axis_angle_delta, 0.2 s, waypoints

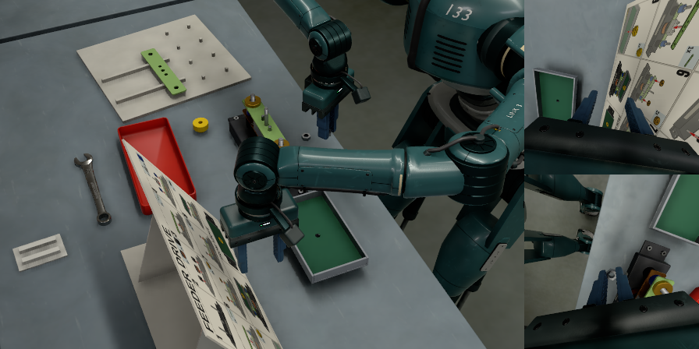R 304 -51 105, -1 0 -100, 89 46 -1, 16. L 584 222 151, 0 -1 -100, 100 -8 0, 50. Base. Camera 933 973 1128, -31 -65 -69, -90 44 -2

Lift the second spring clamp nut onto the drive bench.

right position: 0.0 0.0 -3.1; rotation: 0.00 -0.01 -1.00 22.7; gripper: 0.0
left position: 0.0 0.0 0.0
base: 0.0 0.0 0.0
